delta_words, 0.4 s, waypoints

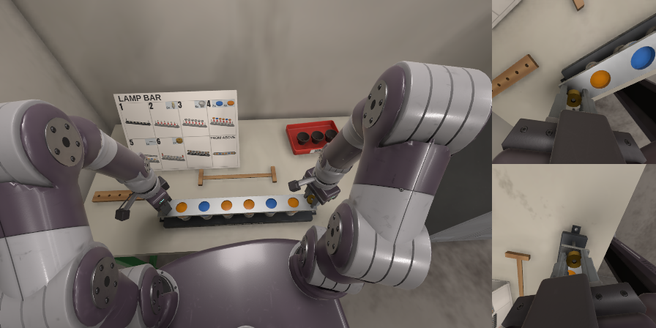R 209 632 290, 0 100 0, 44 0 -90, 27. L -261 637 269, 0 100 0, 78 0 -63, 27. Base. Camera 743, 0 83 56, 100 0 0

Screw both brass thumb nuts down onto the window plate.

R down 1 away 1 cw 49 close 27 L left 1 down 1 near 3 tipnear 1 cw 50 close 27 B500500500
